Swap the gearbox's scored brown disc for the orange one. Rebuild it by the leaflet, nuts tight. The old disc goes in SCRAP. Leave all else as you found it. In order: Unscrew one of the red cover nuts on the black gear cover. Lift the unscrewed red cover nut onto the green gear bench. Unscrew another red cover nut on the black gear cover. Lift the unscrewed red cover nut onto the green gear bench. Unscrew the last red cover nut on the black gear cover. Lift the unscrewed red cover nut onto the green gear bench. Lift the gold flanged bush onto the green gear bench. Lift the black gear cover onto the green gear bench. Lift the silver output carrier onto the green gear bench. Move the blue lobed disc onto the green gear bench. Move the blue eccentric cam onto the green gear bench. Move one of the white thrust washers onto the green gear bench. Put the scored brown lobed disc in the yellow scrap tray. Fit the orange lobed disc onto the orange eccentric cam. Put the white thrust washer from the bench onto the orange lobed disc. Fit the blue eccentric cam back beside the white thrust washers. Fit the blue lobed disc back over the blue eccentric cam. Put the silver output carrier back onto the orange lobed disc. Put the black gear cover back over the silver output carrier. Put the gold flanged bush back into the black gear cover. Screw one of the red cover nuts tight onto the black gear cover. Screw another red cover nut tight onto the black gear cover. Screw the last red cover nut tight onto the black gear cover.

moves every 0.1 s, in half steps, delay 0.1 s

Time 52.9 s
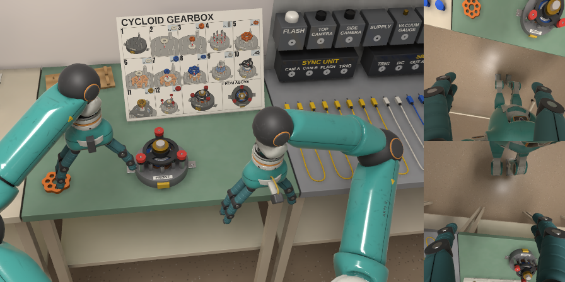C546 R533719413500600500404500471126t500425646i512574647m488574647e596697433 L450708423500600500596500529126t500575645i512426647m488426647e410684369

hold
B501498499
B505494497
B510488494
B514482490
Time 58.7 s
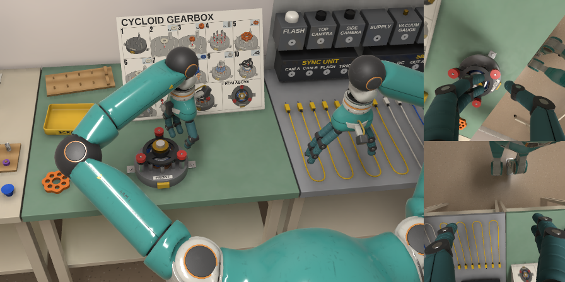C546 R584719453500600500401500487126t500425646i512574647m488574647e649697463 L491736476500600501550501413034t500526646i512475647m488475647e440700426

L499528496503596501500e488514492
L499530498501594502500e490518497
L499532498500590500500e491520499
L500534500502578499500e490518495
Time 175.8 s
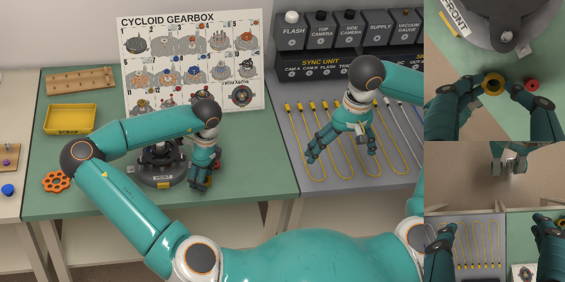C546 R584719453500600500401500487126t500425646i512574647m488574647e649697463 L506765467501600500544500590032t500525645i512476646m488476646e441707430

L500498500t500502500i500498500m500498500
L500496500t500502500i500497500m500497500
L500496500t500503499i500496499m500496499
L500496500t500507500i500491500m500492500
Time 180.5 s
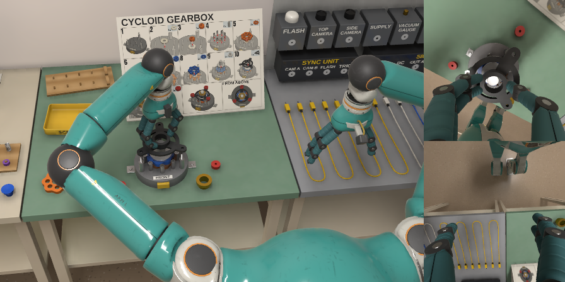C546 R584719453500600500401500487126t500425646i512574647m488574647e649697463 L478740482500600499580500560039t500529645i512473646m488473646e437704423

L561482554500514500500
L574492566500520500500
L581498572502522499500
L580504570502524499500e579494562
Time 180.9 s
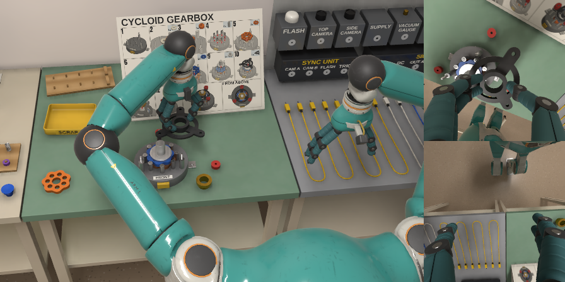C546 R584719453500600500401500487126t500425646i512574647m488574647e649697463 L492737495500600499587500550039t500529645i512473646m488473646e448702436

L570526559503520501500
L553552544503514501500
L526574524
L507584508500502500500
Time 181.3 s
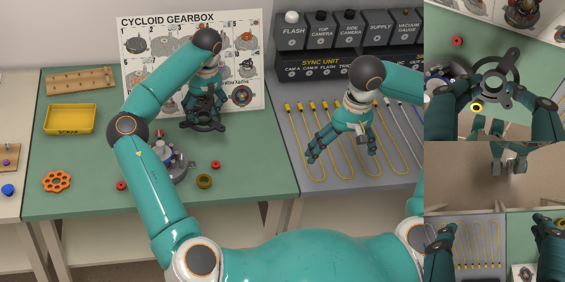C546 R584719453500600500401500487126t500425646i512574647m488574647e649697463 L506747506500600499592500538039t500529645i512473646m488473646e463706448

L500584500
L500578500
L498558501
L497534499
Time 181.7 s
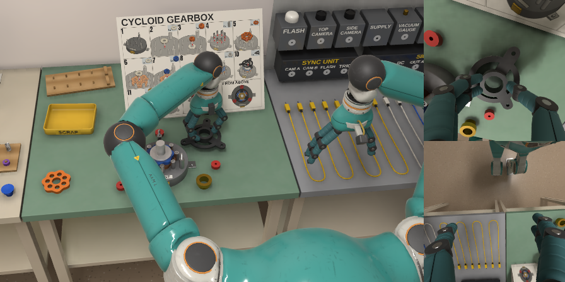C546 R584719453500600500401500487126t500425646i512574647m488574647e649697463 L506763507500600499593500538039t500529645i512473646m488473646e460712449

L499514498
hold
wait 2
Lt500487497i500511498m500510498
L500496500t500501500i500501500m500501500
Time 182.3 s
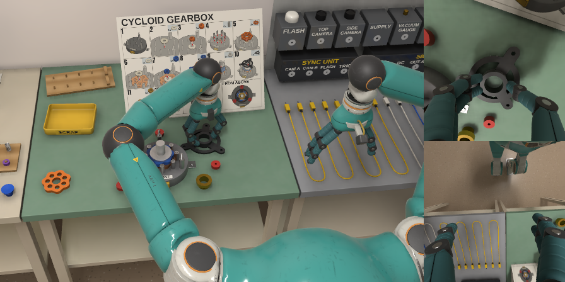C546 R584719453500600500401500487126t500425646i512574647m488574647e649697463 L506766506500600499593500538039t500529645i512473646m488473646e459714449

Lt500502500i500499500m500499500
L500496500t500502500i500497500m500497500
L500496500t500502500i500496500m500496500
L500494500t500505500i500494500m500494500
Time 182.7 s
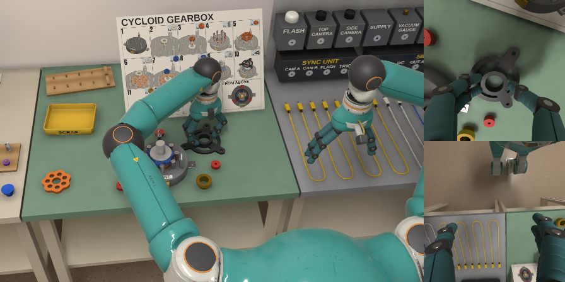C546 R584719453500600500401500487126t500425646i512574647m488574647e649697463 L506765506500600500593500538044t500532645i512470647m488471646e460714449

L500486500m500494500
L500478500i500496500
L500482500
hold
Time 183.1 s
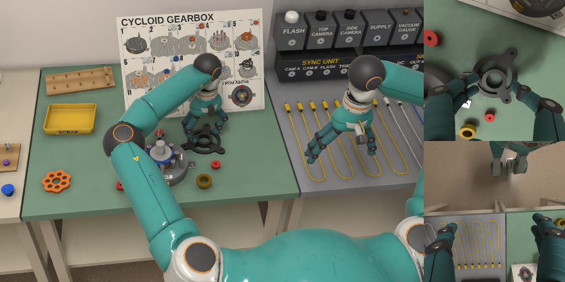C546 R584719453500600500401500487126t500425646i512574647m488574647e649697463 L506762507500600500593500538054t500536645i512465646m488465646e460713448

hold
hold
L500482500t500492500i500508500m500508500
L500460500t500488500i500512500m500512500
L499442498t500488500i500512500
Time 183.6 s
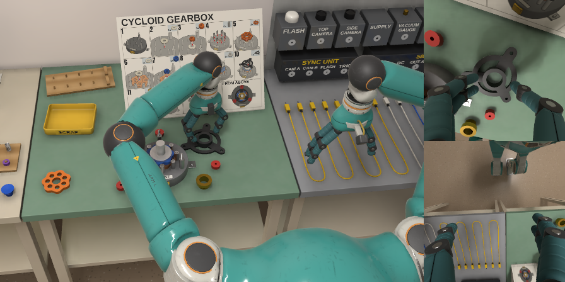C546 R584719453500600500401500487126t500425646i512574647m488574647e649697463 L506760507500600499593500538053t500536645i512466647m488465646e460712448

L495436493500502500500t500497500i500503500m500503500e506466493
L484436485500508500500t500489497i500509498m500509498e494466485
L472440477500510500500t500498500i500502500m500501500e481474477
L459454466500514500500t500488497i500509498m500509498e464484469
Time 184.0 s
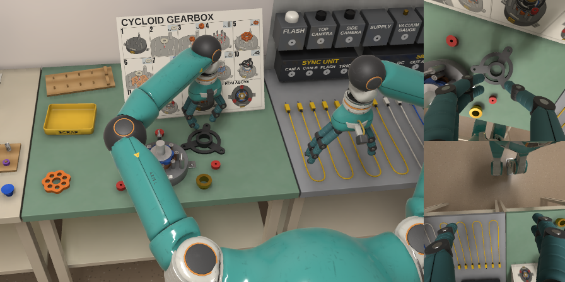C546 R584719453500600500401500487126t500425646i512574647m488574647e649697463 L505746505500600500593500536032t500525645i512476646m488475646e461705447

L449470457500516500500t500503501i500499501m500498501e453488462
L445486451498516501500t500503501i500498501m500499501
L442494449498516501500
L442500449500516500500
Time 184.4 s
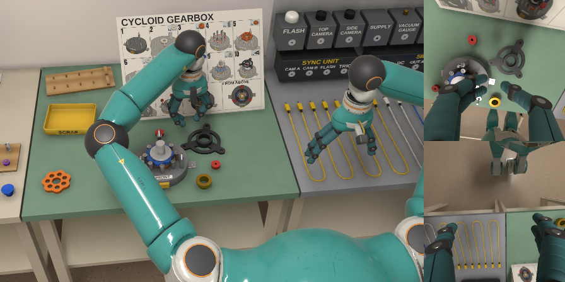C546 R584719453500600500401500487126t500425646i512574647m488574647e649697463 L494739496500600500597500525025t500521644i512480646m488479646e451702439

L442504449500514500500
L445510452497510499500
L452516458497508499500
L468534474
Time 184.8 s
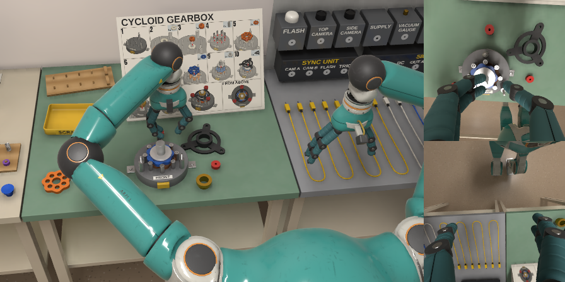C546 R584719453500600500401500487126t500425646i512574647m488574647e649697463 L482740485500600500599500515028t500523645i512478647m488478647e440704427

L488546490
L497542499
L501530502
L500516500
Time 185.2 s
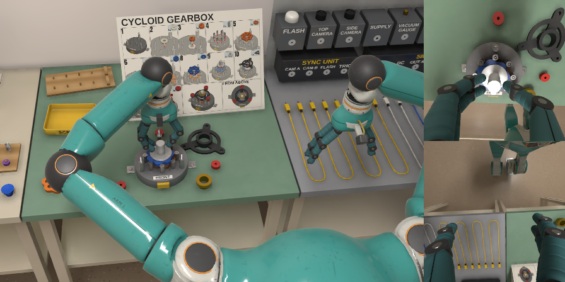C546 R584719453500600500401500487126t500425646i512574647m488574647e649697463 L477748481501600499599499513028t500523645i512478647m488478647e435708422

hold
hold
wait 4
Lt500492500i500509500m500508500
L503500501t500498500i500502500m500502500
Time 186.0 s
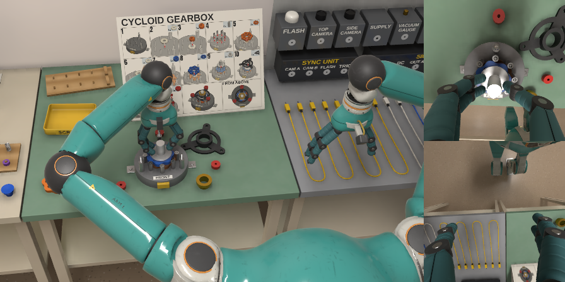C546 R584719453500600500401500487126t500425646i512574647m488574647e649697463 L477750481501600499599500513028t500523645i512478647m488478647e435708422

Lt500492498i500507498m500507498
Lt500501500i500506500m500505500
Li500505500
Lt500499500i500501500m500499500
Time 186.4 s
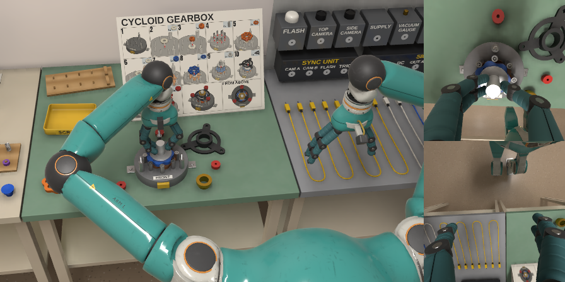C546 R584719453500600500401500487126t500425646i512574647m488574647e649697463 L478750482501600499599500513018t500519645i512484647m488484646e435708422

Lt500489497i500506497m500506498
L500502500t500481493i500512495m500512495
Lt500479491i500515494m500515494
Li500515494m500515494
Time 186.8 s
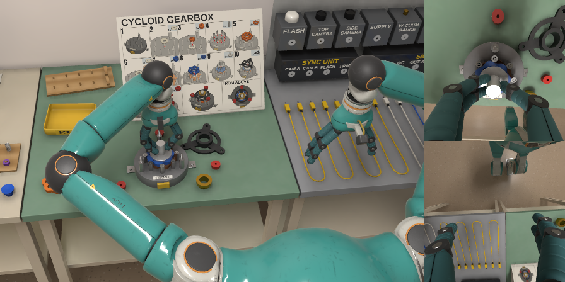C546 R584719453500600500401500487126t500425646i512574647m488574647e649697463 L478750482501600499599500513011t500515644i512487646m488486646e435708422

Li500515494m500515494
hold
Lt500482492
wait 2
Lt500486495i500511496m500512496
Li500506498m500511496
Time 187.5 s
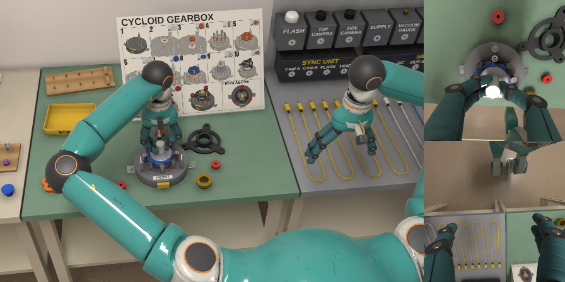C546 R584719453500600500401500487126t500425646i512574647m488574647e649697463 L478750482500600499599500513006t500512643i512491645m488486646e435708422

Lt500488495i500507497m500513495
Lt500485493i500509496m500515494
Lt500483491i500510495m500516493
hold
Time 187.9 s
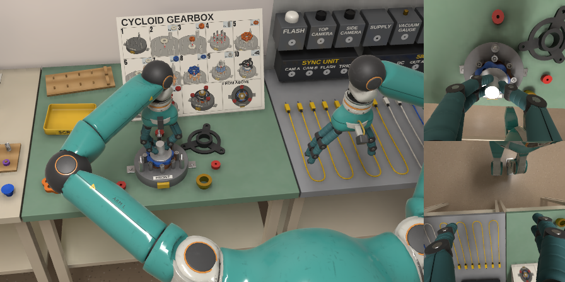C546 R584719453500600500401500487126t500425646i512574647m488574647e649697463 L478750482500600499599500513008t500513644i512491645m488485646e435708423

Lt500482491
hold
Lt500487494
Li500501500m500519493
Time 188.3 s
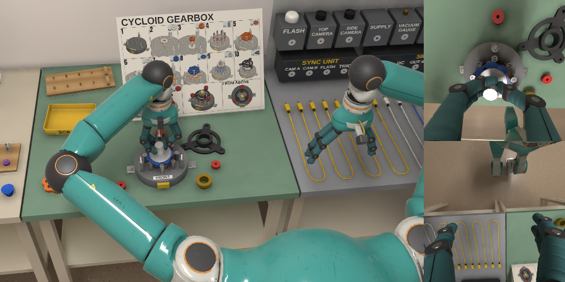C546 R584719453500600500401500487126t500425646i512574647m488574647e649697463 L478750482501600499599500513001t500509642i512498641m488483646e435708423

Lm500520493
hold
Lt500492497m500512496
Lt500499500i500500499m500502500
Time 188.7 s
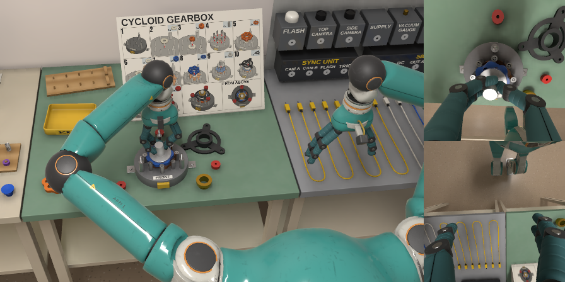C546 R584719453500600500401500487126t500425646i512574647m488574647e649697463 L478750482501600499599499513003t500510642i512498641m488481647e435708423

Lt500501500i500499500m500500499
Lt500502499i500497500m500499499
Lt500503500i500495501m500499499
Lt500506500i500487502m500497499
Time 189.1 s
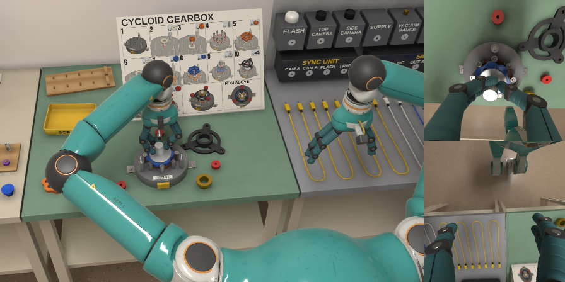C546 R584719453500600500401500487126t500425646i512574647m488574647e649697463 L478750482501600499599499513008t500513643i512498641m488477648e435708423

Lt500509502i500483504
Lt500511502i500480505m500498500
Lt500506502i500483504m500501500
Li500493502m500502500
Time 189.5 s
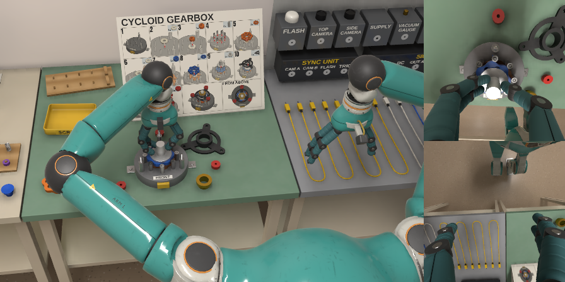C546 R584719453500600500401500487126t500425646i512574647m488574647e649697463 L478750482501600499599500513025t500521644i512482645m488475647e435708422

Li500500501
Li500503500
hold
hold
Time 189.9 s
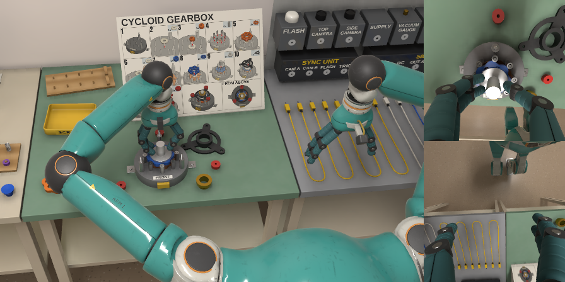C546 R584719453500600500401500487126t500425646i512574647m488574647e649697463 L478750482501600499599500513030t500524645i512476647m488477647e435708422

hold
L500500496
L502500493
hold
hold
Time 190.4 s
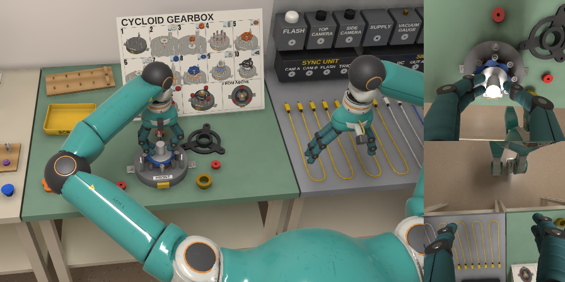C546 R584719453500600500401500487126t500425646i512574647m488574647e649697463 L478750481501600499599500513030t500524645i512477647m488477647e434708422

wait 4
Lt500498500i500502500m500503500
Lt500489500i500511500m500511500
Lt500496499i500503499m500503499
Lt500499500i500501500m500502500
Lt500499500i500502500m500505500
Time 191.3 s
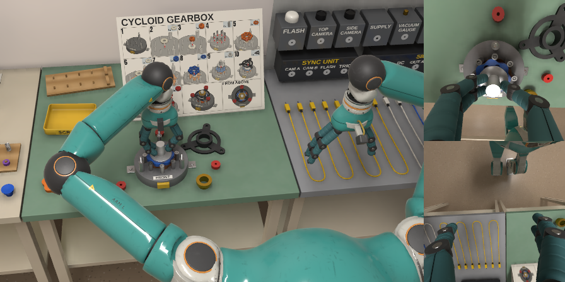C546 R584719453500600500401500487126t500425646i512574647m488574647e649697463 L478750481501600499599500513018t500518646i512483647m488483647e434708422

Lt500491497i500507498m500507498
Lt500483494i500514496m500513496
Lt500481492i500514495m500513495
Li500514495m500513495
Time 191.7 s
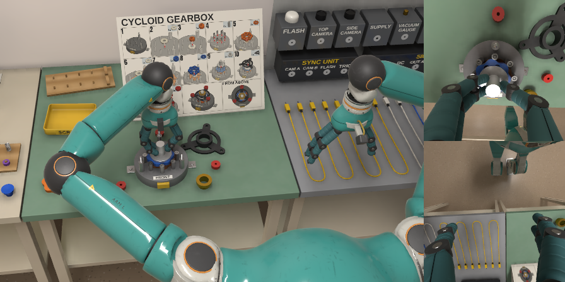C546 R584719453500600500401500487126t500425646i512574647m488574647e649697463 L478750481501600499599500513015t500516645i512484646m488485646e434708422

Li500514495
Lt500485493i500515494m500513494
Lt500484493i500516494m500514494
hold
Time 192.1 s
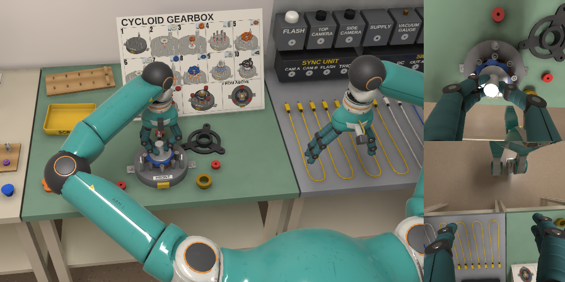C546 R584719453500600500401500487126t500425646i512574647m488574647e649697463 L478750481500600499599500513008t500512643i512485646m488488646e435708422

hold
hold
Lt500483492
hold
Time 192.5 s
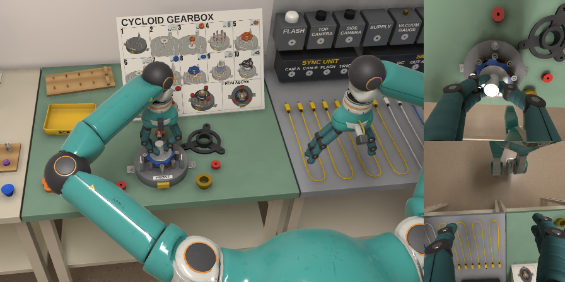C546 R584719453500600500401500487126t500425646i512574647m488574647e649697463 L478750481500600499599500513007t500512644i512485646m488488646e435708422

hold
hold
hold
hold
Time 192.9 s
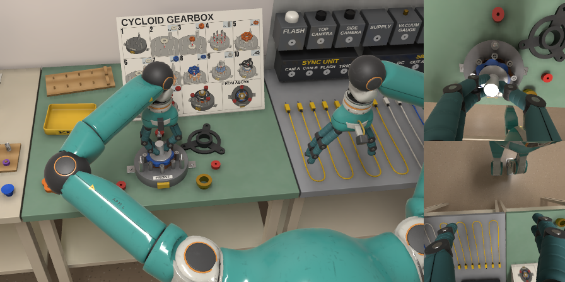C546 R584719453500600500401500487126t500425646i512574647m488574647e649697463 L478750481500600499599500513009t500512644i512485646m488488646e435708422

hold
hold
hold
Lt500492497i500507498m500506498
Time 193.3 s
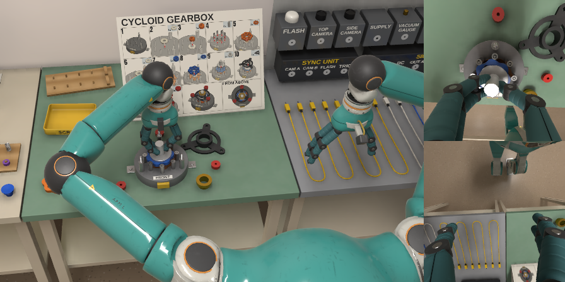C546 R584719453500600500401500487126t500425646i512574647m488574647e649697463 L478750481500600499599500513007t500512644i512486646m488488646e435708422

Lt500501500i500500499m500499500
Lt500502500i500499500m500498500
Lt500503500i500498500m500497500
Lt500505500i500497500m500493500
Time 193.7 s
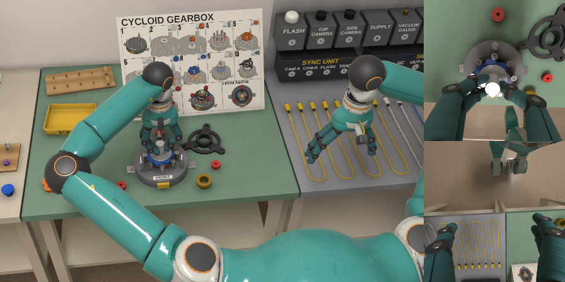C546 R584719453500600500401500487126t500425646i512574647m488574647e649697463 L478750481500600499599500513012t500515645i512482647m488488646e435708422

Lt500508501i500494500m500492501
Lt500509501i500493500m500493501
Lt500505501i500497500m500495501
Lt500502500
